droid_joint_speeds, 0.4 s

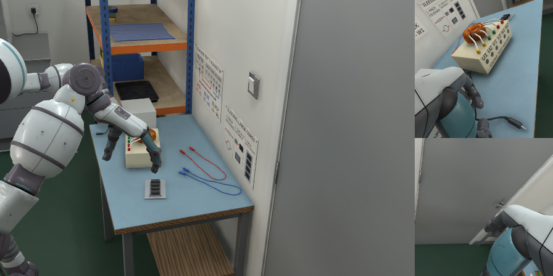R joints 78 32 -41 115 48 -113 53, 656 -111 1303, 0 0 -100, 100 0 0, 119, tips 21 -14 152, 30 130 154, 6 130 154. L joints -39 44 62 75 94 -78 -71, 110 866 862, -9 -6 -99, -96 27 7, 11, tips 24 -36 133, 26 -81 135, 9 -54 93. Torso joints 556. Base. Camera 1094 -1122 1974, -19 86 -48, 97 24 4

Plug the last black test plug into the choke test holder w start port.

[0.00, 0.00, 0.00, -0.01, 0.00, 0.00, 0.00, 0.00, 0.000, 0.000, 0.000, 0.000, 0.000, 0.000, 0.000, 0.000, 0.000, -0.16, 0.05, -0.14, 0.27, -0.21, -0.03, 0.04, 0.91, 0.000, 0.000, 0.000, 0.000, 0.000, 0.000, 0.000, 0.000, 0.000, 0.000, 0.000, 0.000, 0.000]
